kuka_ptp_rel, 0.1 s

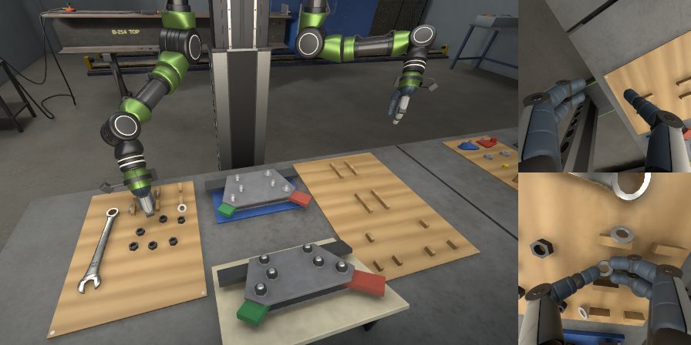R joints 34 -2 77 38 -51 113, 434 -393 0, 1 0 -100, -97 -25 -1, 11, tips 0 -14 129, 12 14 131, -12 14 131. L joints 52 -6 108 40 -97 101, 349 452 164, -1 0 -100, 83 -56 0, 55, tips 0 37 146, 12 -35 146, -12 -36 146. Torso joints 843. Base. Camera 969 -243 537, -74 24 -63, 28 96 4

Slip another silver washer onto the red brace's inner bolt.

R: PTP_REL {A1 0.05, A2 -0.01, A3 0.13, A4 -0.05, A5 -0.12, A6 0.05}
R: GRIP(0.0)
R: SET_thumb({thumb_x 0.0, thumb_y 2.9, thumb_z -2.1})
R: SET_index({index_x 0.0, index_y -2.0, index_z -1.3})
R: SET_middle({middle_x 0.0, middle_y -2.0, middle_z -1.3})
L: GRIP(55.5)
